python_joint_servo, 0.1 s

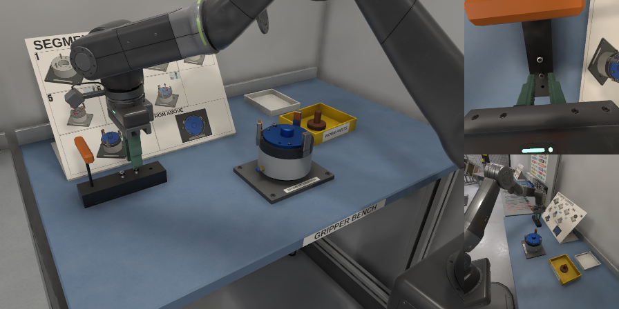R joints -41 57 50 0 73 -48, 607 387 66, 0 0 -100, 100 -1 0, 20. Torso joints 438. Base. Camera -38 579 459, 72 -48 -51, -55 -84 1
arm.servo_j([-0.713, 0.999, 0.866, -0.001, 1.276, -0.845])
arm.gripper.move(0.020)
torso.move(0.438)
base.move(0.000, 0.000, 0.000)

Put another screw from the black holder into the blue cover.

arm.servo_j([-0.711, 1.003, 0.870, -0.001, 1.269, -0.846])
